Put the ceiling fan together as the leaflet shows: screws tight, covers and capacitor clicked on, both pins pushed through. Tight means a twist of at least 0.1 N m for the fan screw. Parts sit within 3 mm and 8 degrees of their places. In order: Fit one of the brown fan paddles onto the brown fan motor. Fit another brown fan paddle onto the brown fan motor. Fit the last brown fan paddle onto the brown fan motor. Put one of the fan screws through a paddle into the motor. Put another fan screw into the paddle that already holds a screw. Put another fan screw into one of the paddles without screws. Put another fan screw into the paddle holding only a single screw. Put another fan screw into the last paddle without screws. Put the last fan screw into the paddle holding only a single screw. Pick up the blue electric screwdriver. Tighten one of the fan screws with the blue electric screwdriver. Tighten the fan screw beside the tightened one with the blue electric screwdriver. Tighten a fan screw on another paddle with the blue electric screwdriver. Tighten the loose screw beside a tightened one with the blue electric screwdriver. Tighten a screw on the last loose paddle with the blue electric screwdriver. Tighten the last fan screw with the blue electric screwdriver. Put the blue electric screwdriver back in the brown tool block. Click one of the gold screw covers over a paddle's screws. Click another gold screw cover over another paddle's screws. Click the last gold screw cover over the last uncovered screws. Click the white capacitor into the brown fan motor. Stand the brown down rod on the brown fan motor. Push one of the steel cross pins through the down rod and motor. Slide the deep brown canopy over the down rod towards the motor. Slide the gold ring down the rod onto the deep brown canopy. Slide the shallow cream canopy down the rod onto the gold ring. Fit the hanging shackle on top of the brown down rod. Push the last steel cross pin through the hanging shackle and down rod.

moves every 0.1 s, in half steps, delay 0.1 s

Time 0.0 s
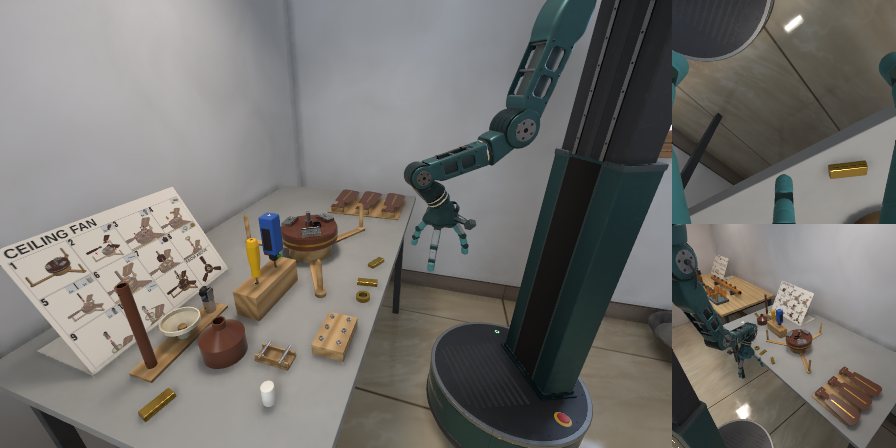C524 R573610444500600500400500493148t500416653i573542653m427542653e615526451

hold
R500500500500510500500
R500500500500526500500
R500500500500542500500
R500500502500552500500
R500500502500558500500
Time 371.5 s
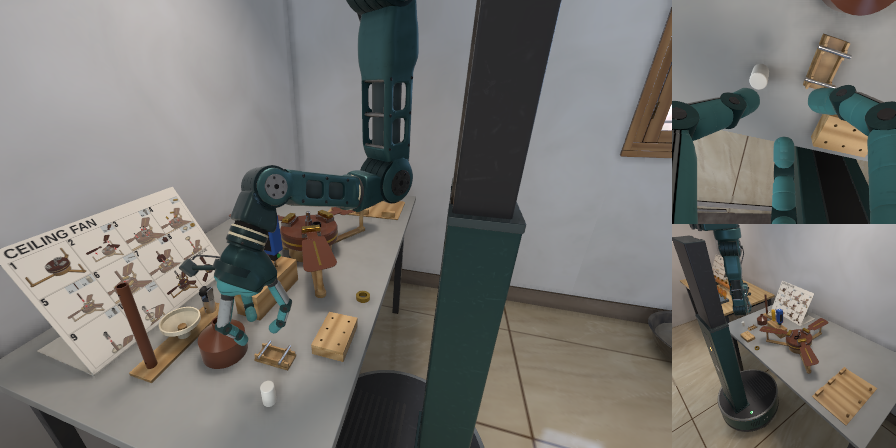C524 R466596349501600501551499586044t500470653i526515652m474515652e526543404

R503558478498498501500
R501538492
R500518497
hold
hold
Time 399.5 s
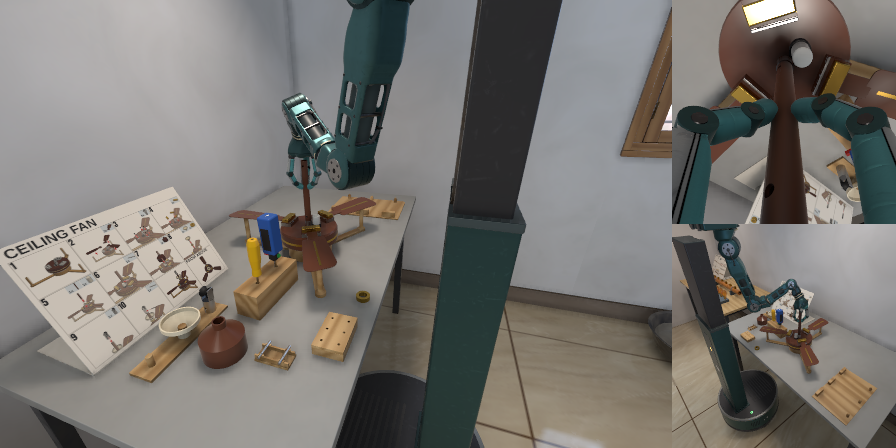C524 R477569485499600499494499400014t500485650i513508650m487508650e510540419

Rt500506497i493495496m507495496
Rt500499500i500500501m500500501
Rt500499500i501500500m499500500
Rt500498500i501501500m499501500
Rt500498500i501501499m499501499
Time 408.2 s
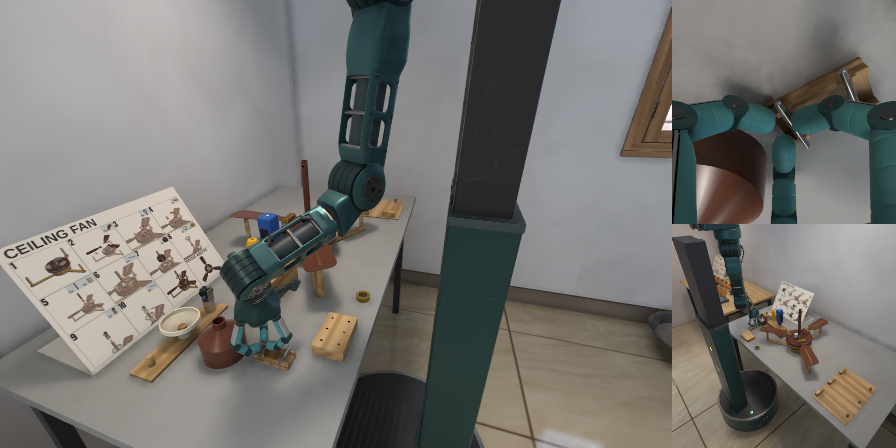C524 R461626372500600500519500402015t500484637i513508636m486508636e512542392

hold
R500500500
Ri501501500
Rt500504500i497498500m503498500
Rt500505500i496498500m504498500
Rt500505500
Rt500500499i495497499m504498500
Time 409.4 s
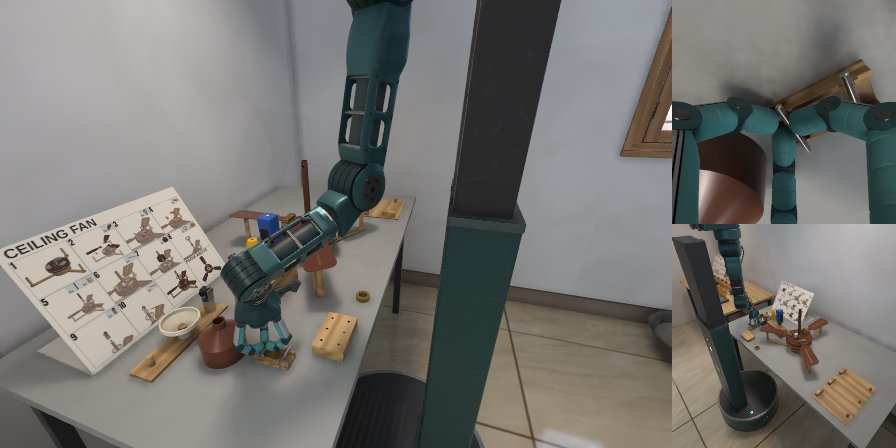C524 R461626373500600500518500402008t500486637i512507636m492505637e512542392

Rt500505497m504498496
Ri493496496m505497496
R500500500t500506496i492495495m505497495
R500494500m506497495
R500484500t500507496i491494494m506496494
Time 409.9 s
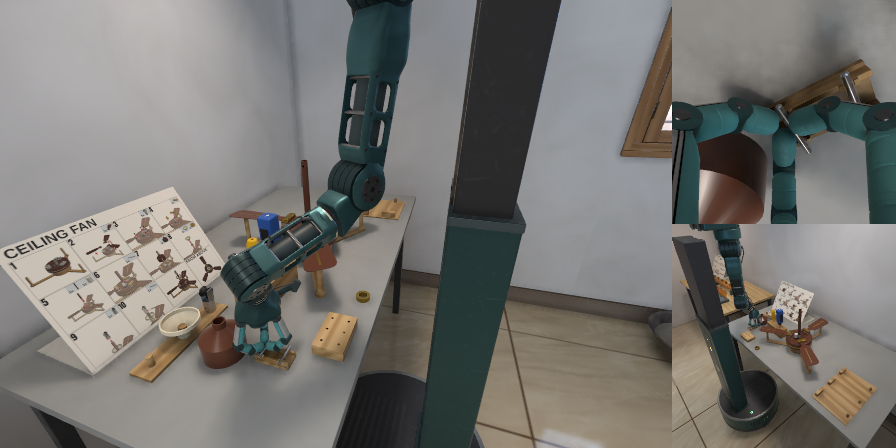C524 R461626373500600500518500402007t500487637i511507636m492505636e512542392

R500474500
R500472500t500506496i490494493m508496493
R500484500m508495493
Rt500506495i489493492m509495492
Ri488493492
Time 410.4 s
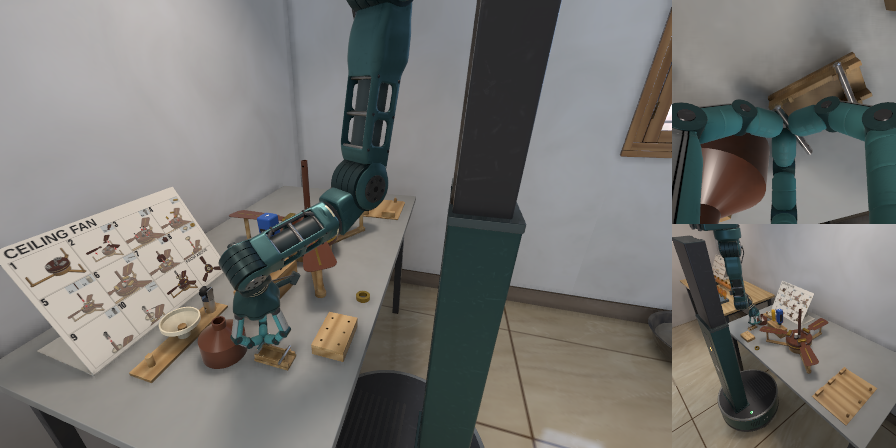C524 R461621373500600500519500402005t500490636i511506636m492505636e513542393

Rt500506494i487493491m510494491
R497492500
R490470497498500501500t500507494m511494490
R477448499498498501500i487492491
R454434509498498501500
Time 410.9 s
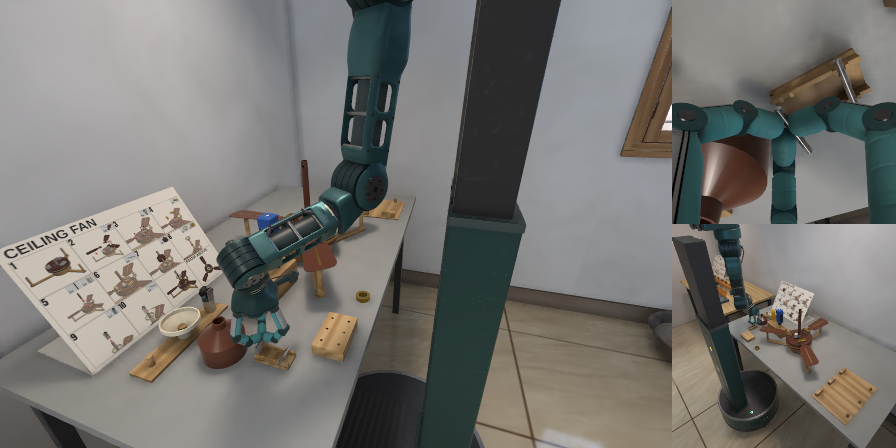C524 R459617372499600499519500402004t500490635i511506636m492504636e514542394

R432432523497498500500
R418442541498500497500
R412456556499500496500
R417466569500500493500
R424472579501500492500
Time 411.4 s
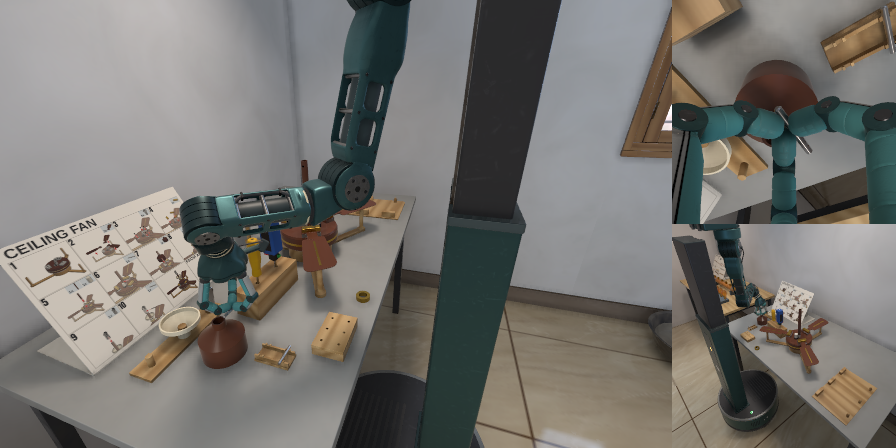C524 R440603382502600497520497402004t500491635i511506636m493504636e502540392

R436478588502502493500
R444482596502502493500
R454482602501500494500
R459482605501500494500
R468486608502502493500
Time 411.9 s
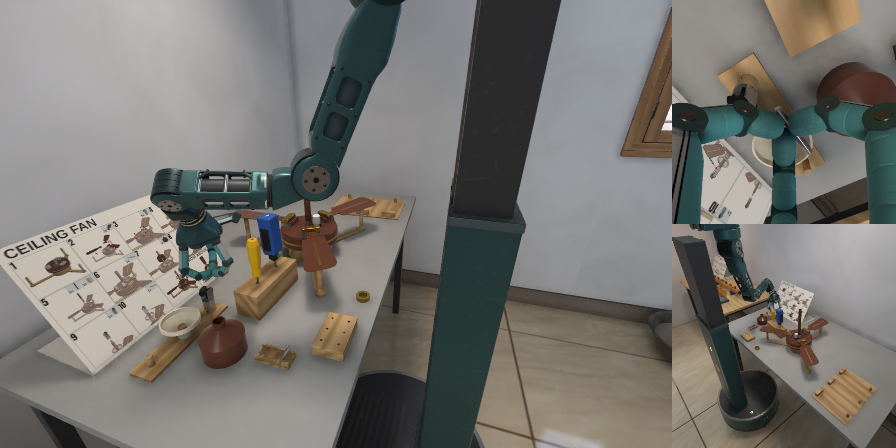C524 R425597406509600497519496402004t500491635i511506636m493504636e488536398

R476486608501502492500
R484484606501500492500
R490480604502500493500
R500480607502500493500
R510480610501502492500
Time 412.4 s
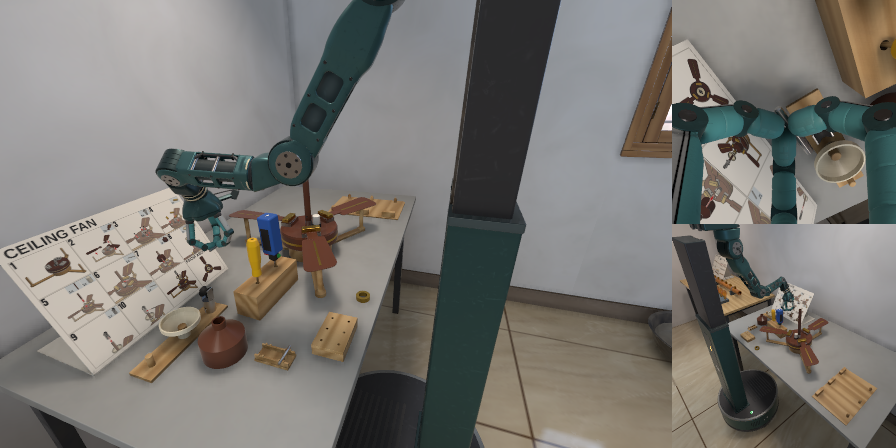C524 R421593434516599498517495402004t500491635i511506636m493504636e479531409

R516482612500502490500
R522484610500500490500
R533484608501500492500
R542486603500500493500
R551486599498502491500
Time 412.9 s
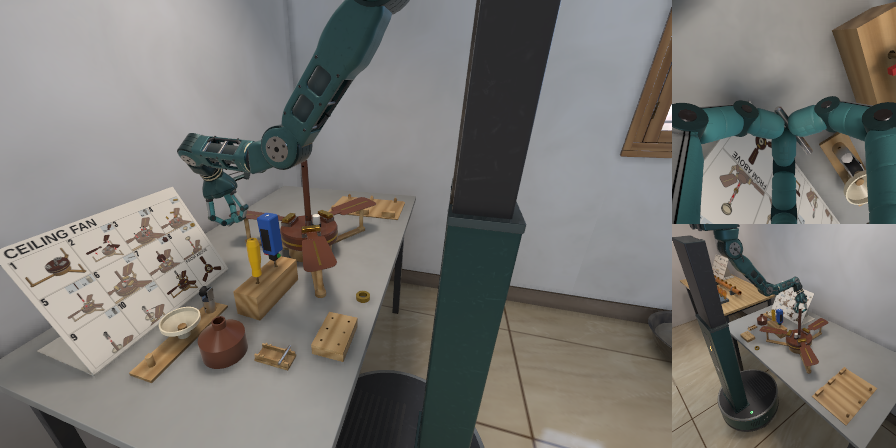C524 R427588463525597497516493402004t500491635i511506636m493504636e476526422

R560488595499502488500
R566490593499500488500
R571492589497500490500
R578494582496500488500
R584496572496500488500
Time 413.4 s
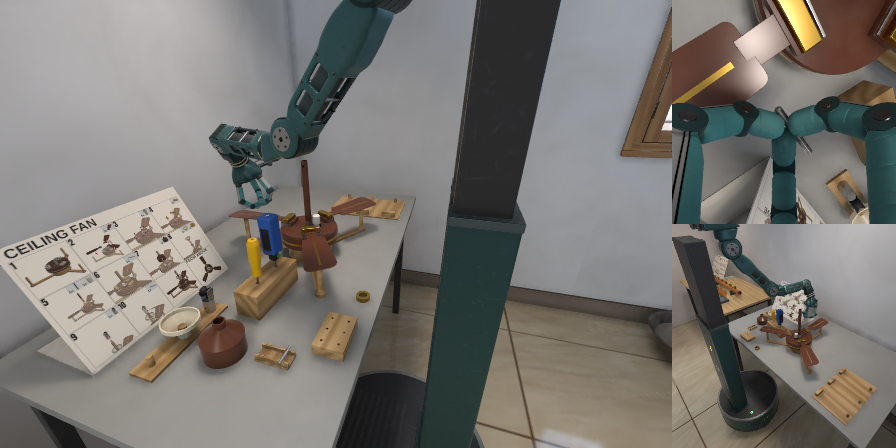C524 R444586487534594494514488402003t500491635i511506636m493504636e480524435

R591500559493500488500
R597506543490500487500
R598516522490500487500
R594526505490500487500
R573536491491500492500
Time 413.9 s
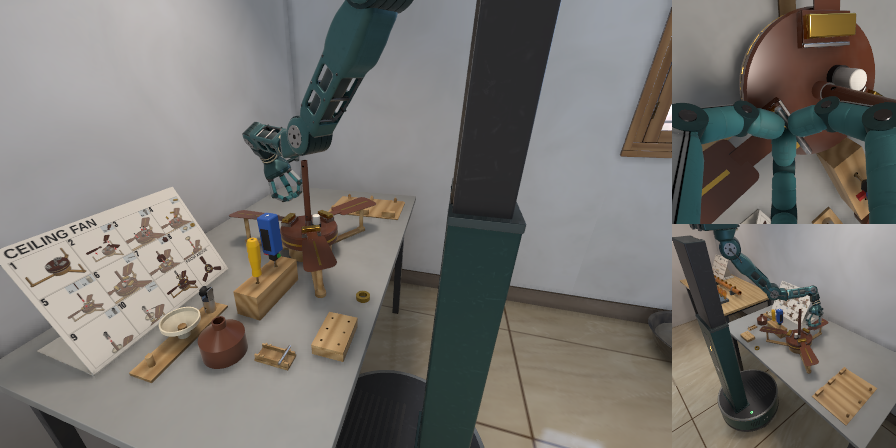C524 R469588499544589487512479403003t500491635i511506636m493504636e490526439

R549542486494500495500
R533544488
R521536492
R509520496
hold
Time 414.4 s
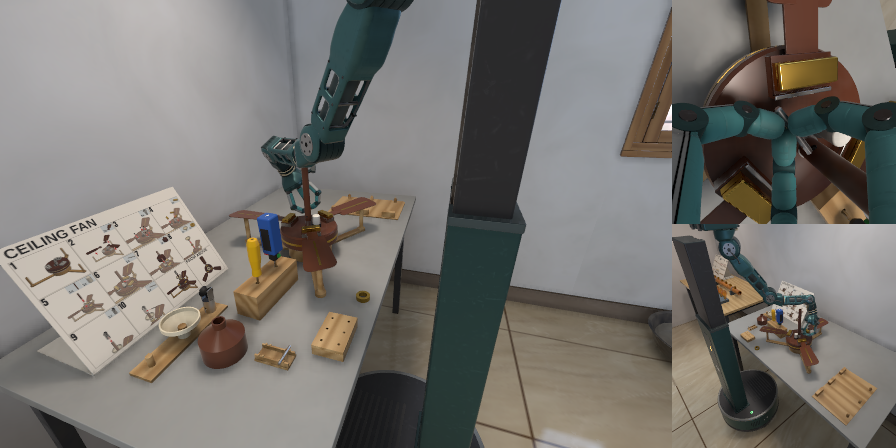C524 R480597496547587483512475404003t500491635i511506636m493504636e494529438

R500500500
hold
R500500500
R504502495502502499500
R506502491
R503502490502502499500
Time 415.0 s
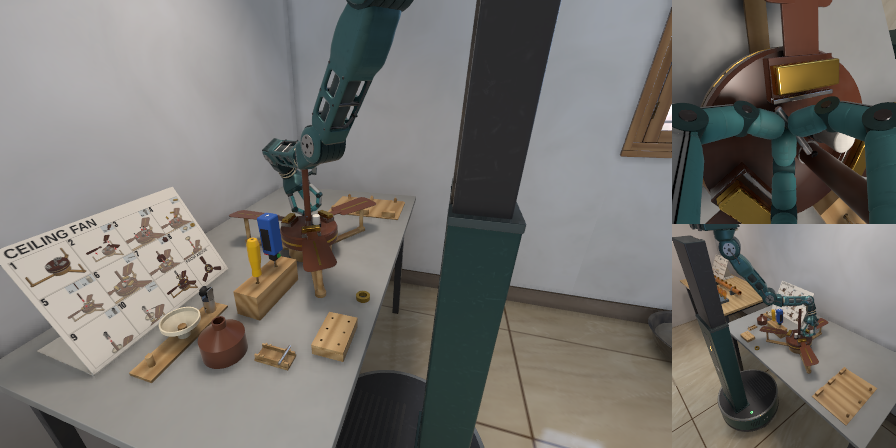C524 R480598495547586483511476404003t500491635i511506636m493504636e495530436

R498500491
R497498492
hold
R498500497
hold
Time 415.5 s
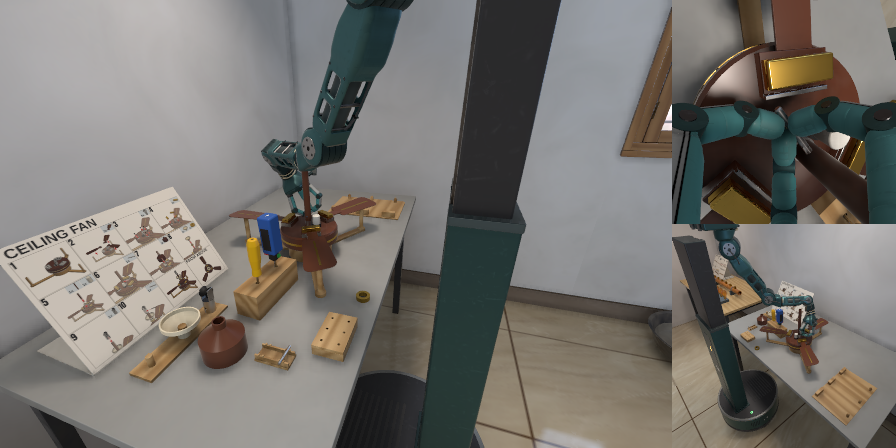C524 R480598494547587484510476403003t500491635i511506636m493504636e495531435

hold
hold
R499500496
R497500490
R496500485
R496498485
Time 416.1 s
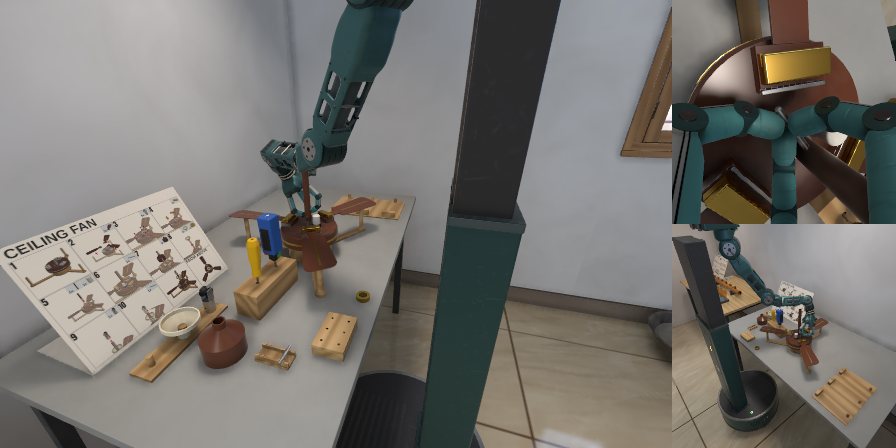C524 R479598492547586484510476403003t500491635i511506636m493504636e495531434

hold
R498500497
hold
hold
R500498500t500506495m510494491
Rt500503497i491495494m506497494
